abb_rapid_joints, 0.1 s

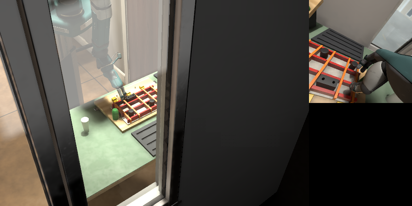R joints 28 57 136 -53 18, 417 -165 103, 15 13 -98, 73 -68 2, 42, tips 15 18 124, 24 75 126, 6 75 125. Torso joints 838. Base. Camera 1104 -1374 1257, -29 69 -66, 92 39 1
MoveAbsJ [28.4,57.2,135.5,-52.5,18.1], vmax, fine, tool0;
g_MoveTo 41.8;
Set_thumb [15.2,18.3,124.2];
Set_index [23.5,75.4,125.6];
Set_middle [6.2,74.9,125.1];
Set_torso [837.8];
Set_base [0.0,0.0,0.0];

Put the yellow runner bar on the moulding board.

MoveAbsJ [36.5,57.0,133.8,-51.0,19.7], vmax, fine, tool0;
Set_thumb [15.3,18.7,124.2];
Set_middle [6.2,75.0,125.0];
